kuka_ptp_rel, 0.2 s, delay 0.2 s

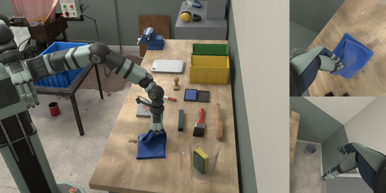R joints 158 -15 65 63 74 -41 -12, 456 91 492, 0 0 -100, 100 0 0, 81, tips 13 -10 103, 18 89 104, 3 90 105, -11 90 102. L joints 118 39 -25 64 -24 -42 -65, 456 551 91, -33 26 -91, -73 54 42, 0, tips 13 -31 105, 13 -47 106, 6 -38 53, -8 -36 47. Torso joints 837. Camera 1294 11 980, -71 42 -57, 55 83 -7

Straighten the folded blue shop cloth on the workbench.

R: PTP_REL {A1 -0.08, A2 -0.03, A3 -0.10, A4 -0.11, A5 -0.05, A6 -0.02, A7 -0.06}
L: PTP_REL {A1 -3.07, A2 -0.36, A3 2.91, A4 -2.16, A5 0.92, A6 0.25, A7 1.86}
